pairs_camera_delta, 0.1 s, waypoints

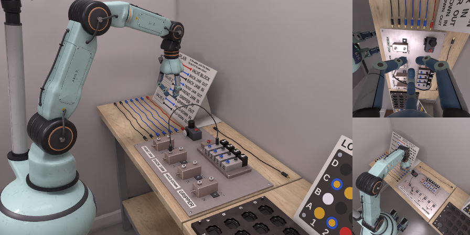R -17 -100 1414, 1 90 43, 100 -1 0, 24, tips 0 -20 147, 17 10 147, -17 10 147. Camera 755, -2 -90 -44

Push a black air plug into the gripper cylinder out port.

position x=-24 y=+9 z=+14 rotation rx=-0.7 ry=-16.0 rz=-6.3 grip=+1 thumb thumb_x=+0 thumb_y=+0 thumb_z=+0 index index_x=+0 index_y=+0 index_z=+0 middle middle_x=+0 middle_y=+0 middle_z=+0
